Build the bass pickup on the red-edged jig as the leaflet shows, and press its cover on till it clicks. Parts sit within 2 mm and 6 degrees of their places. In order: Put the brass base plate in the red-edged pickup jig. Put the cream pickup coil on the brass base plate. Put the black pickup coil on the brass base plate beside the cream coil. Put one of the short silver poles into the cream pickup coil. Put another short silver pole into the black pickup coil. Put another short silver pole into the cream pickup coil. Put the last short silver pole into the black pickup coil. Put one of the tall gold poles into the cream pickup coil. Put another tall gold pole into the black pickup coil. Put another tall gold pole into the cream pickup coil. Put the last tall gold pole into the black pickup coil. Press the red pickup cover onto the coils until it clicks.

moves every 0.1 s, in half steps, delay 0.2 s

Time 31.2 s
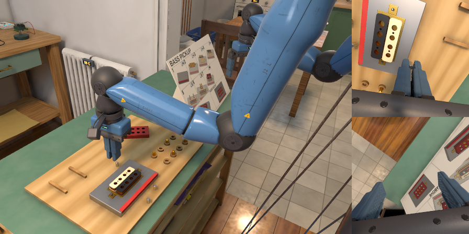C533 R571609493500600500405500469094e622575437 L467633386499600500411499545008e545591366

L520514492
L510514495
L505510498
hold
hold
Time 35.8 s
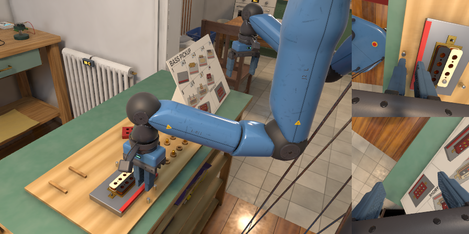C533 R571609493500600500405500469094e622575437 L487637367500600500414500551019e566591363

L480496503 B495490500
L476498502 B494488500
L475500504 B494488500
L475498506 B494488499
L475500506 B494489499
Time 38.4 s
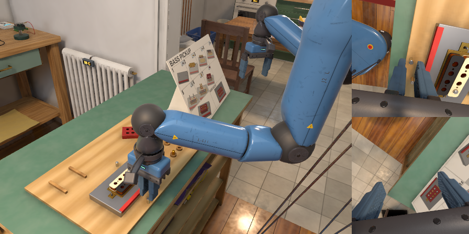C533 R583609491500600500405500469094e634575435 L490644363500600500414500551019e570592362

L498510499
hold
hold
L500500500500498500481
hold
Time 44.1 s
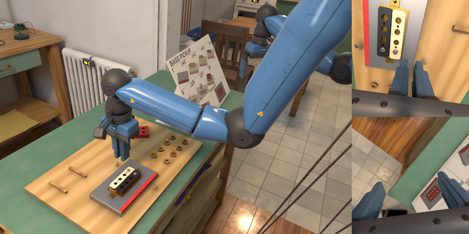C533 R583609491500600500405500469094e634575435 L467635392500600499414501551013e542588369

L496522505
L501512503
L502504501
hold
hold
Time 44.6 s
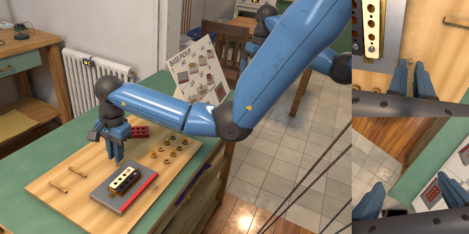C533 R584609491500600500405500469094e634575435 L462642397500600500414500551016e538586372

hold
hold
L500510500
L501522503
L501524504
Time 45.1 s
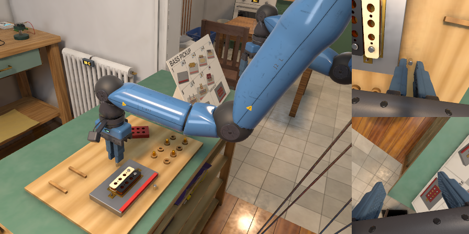C533 R583609491500600500405500469094e634575435 L462643397500600500414500551016e538586372

L501520503
L500512500
hold
L500498500
L500498500500500500484
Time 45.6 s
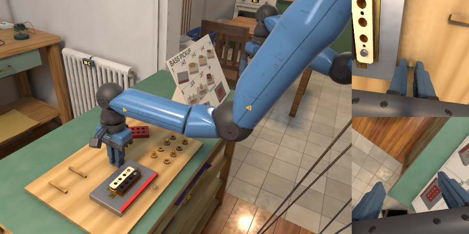C533 R583609491500600500405500469094e634575435 L463647397500600500414500551016e538586372

hold
hold
hold
hold
hold
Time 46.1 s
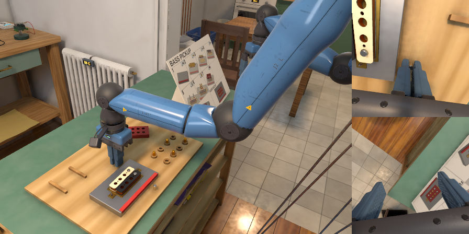C533 R583609491500600500405500469094e634575435 L462647397500600500414500551008e538586372

L502482501
L503462499
L505442487
L505434468
L509450439
L513476414
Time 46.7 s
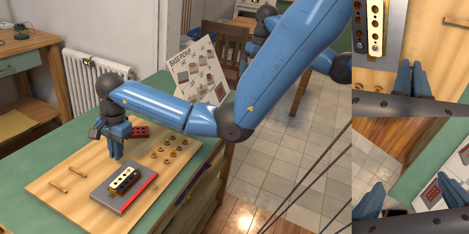C533 R583609491500600500405500469094e634575435 L463638395500600500414500551008e539587371

L513494414
L508504429
L505510449
L503512467
L504514482
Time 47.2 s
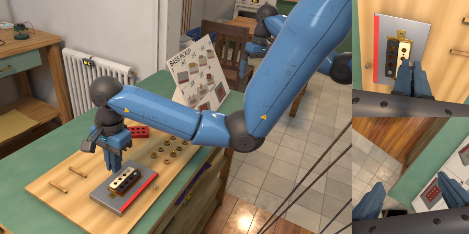C533 R583609491500600500405500469094e634575435 L466634374500600500414500551008e544589365

L503514491
L502508494
hold
hold
hold
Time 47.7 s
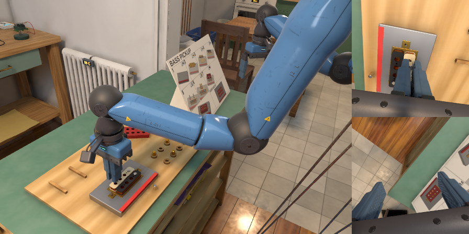C533 R583609491500600500405500469094e634575435 L466636372500600500414500551008e545589364

L500500500
L503502499
L503506499
L503508499
L501510498
L501510498
L502510501
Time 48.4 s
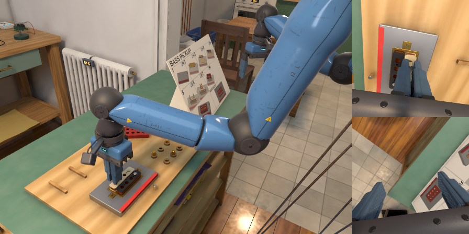C533 R583609491500600500405500469094e634575435 L467638371500600500414500551008e545589364

L502512501
L502510501
L500506500
hold
hold
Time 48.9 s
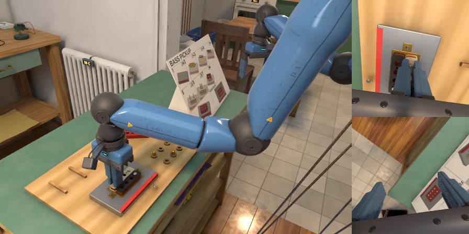C533 R583609491500600500405500469094e634575435 L467641371500600500414500551008e546589364

hold
L500498500500502500515
L500498500500502500505
hold
hold
hold
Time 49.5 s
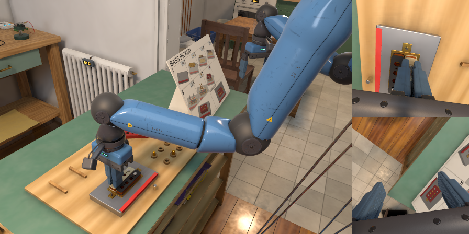C533 R583609491500600500405500469094e634575435 L467641371500600500414500552009e546589364

hold
L501490498
L501472496
L523466500
L562476505500498500500
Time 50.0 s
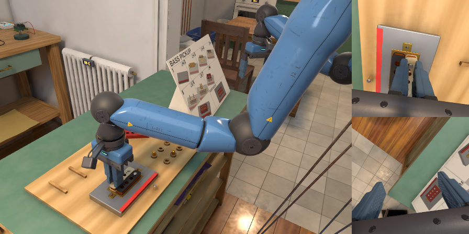C533 R583609491500600500405500469094e634575435 L467638371500600500414500551013e546589364

L592488509500498500503
L605498514
L595512514
L568526511
L540532506
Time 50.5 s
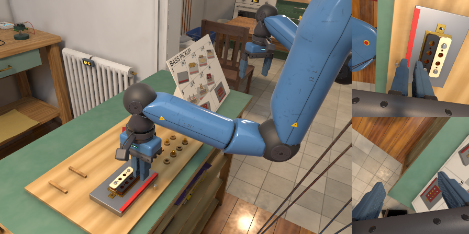C533 R584609491500600500405500469094e634575435 L487635373499600500414500551016e562592363

L519532500
L506524500
hold
hold
L501498498
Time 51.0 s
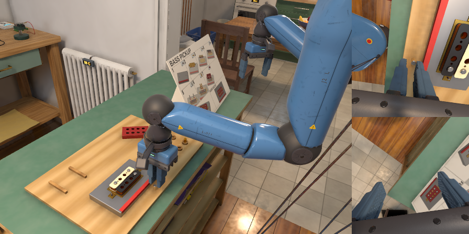C533 R583609491500600500405500469094e634575435 L495642374500600500414500551016e573592361

hold
L497506501
L492514506
L490520505
L496520501
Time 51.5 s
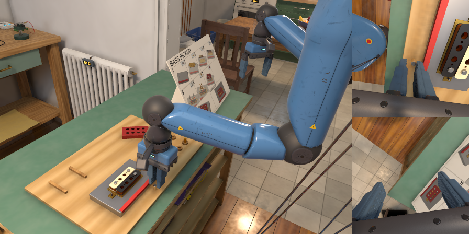C533 R583609491500600500405500469094e634575435 L494643375500600500414500551016e573592361

L500514500
L500512500500500500484
hold
hold
hold
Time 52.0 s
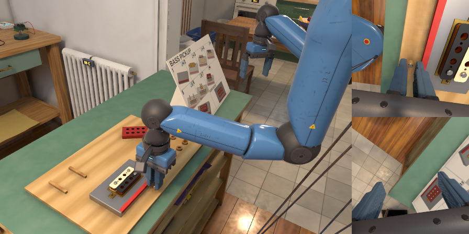C533 R584609491500600500405500469094e634575434 L493645375499600500414499551016e572592361

hold
hold
hold
hold
hold
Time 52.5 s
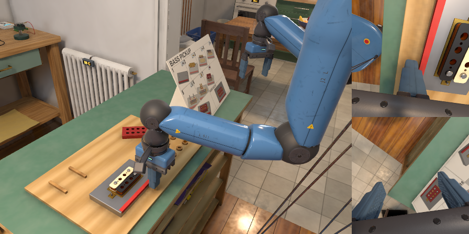C533 R584609491500600500405500469094e634575435 L493646375499600500414499551000e572592361

L498500499500500500500
hold
hold
hold
L500500500500500500520
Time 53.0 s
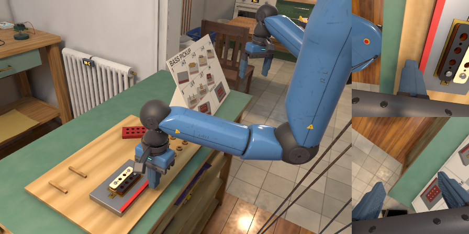C533 R583609491500600500405500469094e634575435 L493646375499600500414499551000e572592361

hold
hold
hold
hold
hold
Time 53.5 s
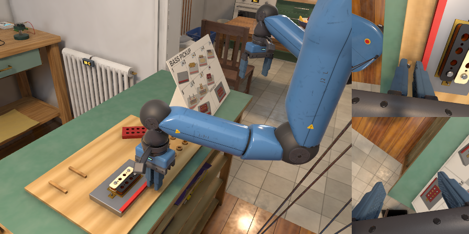C533 R584609491500600500405500469094e634575435 L493646375500600500414500551019e572592361

hold
L499492502500500500500
L500480500
L500476500500494500500
L502480501500486500503
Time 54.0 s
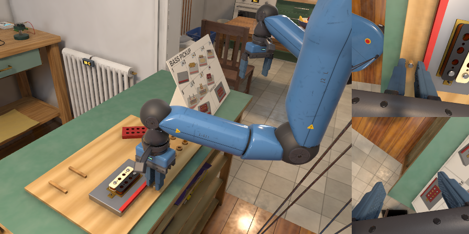C533 R583609491500600500405500469094e634575435 L493645375500600500414500551020e572592361

L502486501500476500503
L501488498500468500503
L498490499500466500503
L497490501500464500497
L500490500500464500500
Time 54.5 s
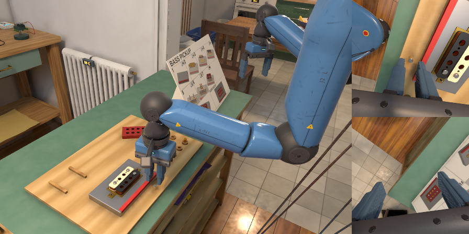C533 R583609491500600500405500469094e634575435 L493640375500600500404500529023e571592361

L500490500500464500500
L501490498500464500500
L499490497500464500500
L500492500500464500500
L500492500500464500500
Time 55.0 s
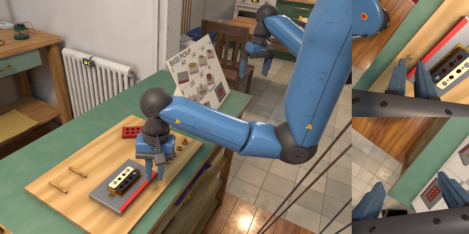C533 R583609491500600500405500469094e634575435 L493637375500600500400500498019e571592361

L500490500500464500500
L500490500500464500500
L500496500500464500500
L500502500500464500500
L500506500500464500500
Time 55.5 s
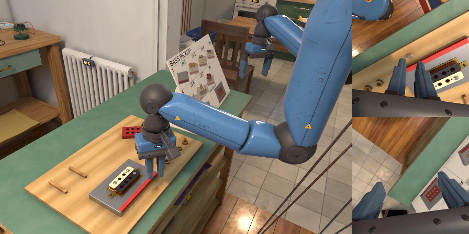C533 R583609491500600500405500469094e634575435 L493635375500600500407500464019e571592361

L503508499500464500500
L503510499501464498500
L500510500500464500500
L499508502500464500500
L501508503500464500500
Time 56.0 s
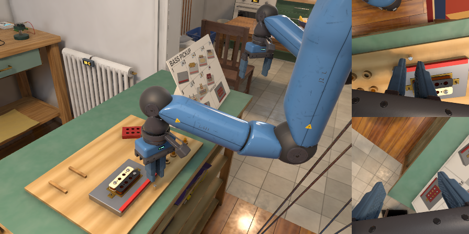C533 R583609491500600500405500469094e634575435 L493637375500600500425500434019e571592361

L502510501500468500500
L501512498500472500500
L500514500500482500500
L500516500
L500512500500498500500
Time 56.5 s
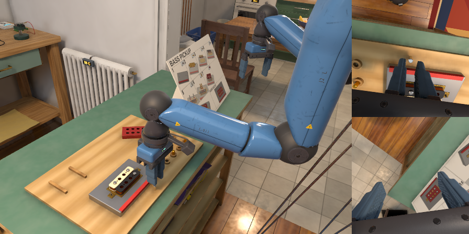C533 R583609491500600500405500469094e634575435 L493640375500600500448500414019e571592361

hold
hold
L503510499
L503520497
L503520499
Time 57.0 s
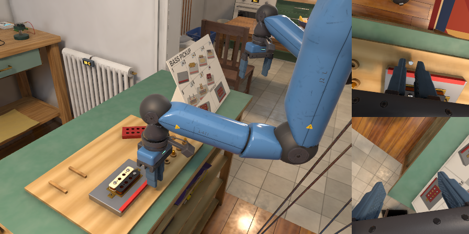C533 R583609491500600500405500469094e634575435 L493643375500600500450500414019e571592361

L502516501
L502510501
hold
hold
L501500498500500500481
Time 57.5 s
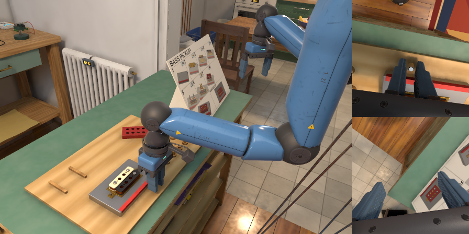C533 R583609491500600500405500469094e634575435 L494647375501600500450500414019e572592361

hold
hold
hold
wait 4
L498484499
L498470499500502500500
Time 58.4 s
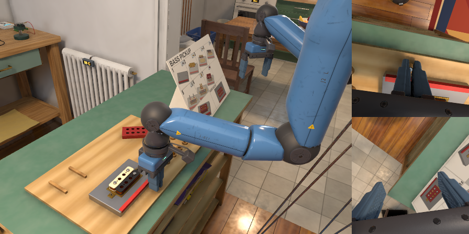C533 R583609491500600500405500469094e634575435 L494647375501600500450500414008e572592361

L499468497500512500500
L499474497500522500500
L497478497500528500500
L495480496500534500500
L492480497500536500500
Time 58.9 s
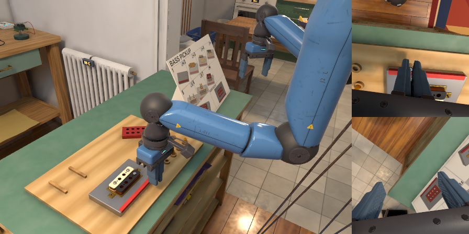C533 R583609491500600500405500469094e634575435 L493640375500600500438500422008e571592361

L489480500500536500500
L485482499500536500500
L484484497500536500500
L483486494500536500500
L483488494500534500500
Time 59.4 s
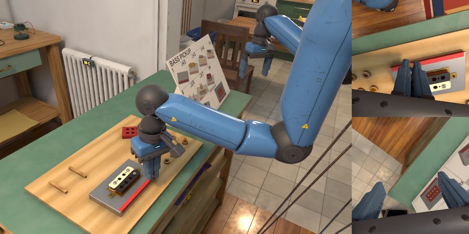C533 R583609491500600500405500469094e634575435 L491635374500600500417500445008e569592362

L483492494500534500500
L481494493500536500500
L481494493500536500500
L481496493500536500500
L479498495500536500500
